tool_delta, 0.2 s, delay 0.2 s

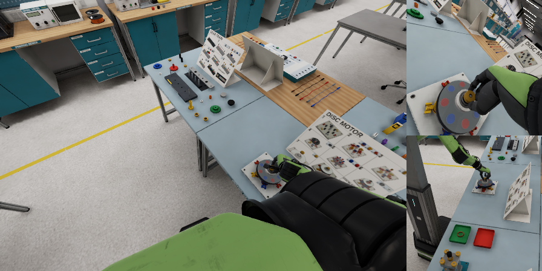R 358 738 299, 0 100 -2, 49 1 87, 13, tips 12 30 124, 27 64 126, 6 51 120, -10 43 55. Base. Head -22 56. Camera 840, 0 83 56, 100 0 0

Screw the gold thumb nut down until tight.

R508499499500501499523t502487501i499513499m501522504r500498505 B500500500 E499500
